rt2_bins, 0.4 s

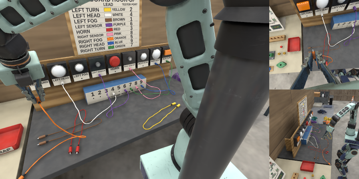R 349 473 280, 42 13 -90, 28 -96 -1, 12. Base. Camera -158 268 558, 81 -28 -52, -33 -94 -1

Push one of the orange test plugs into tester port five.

0 128 77 183 128 129 122 255 128 128 128
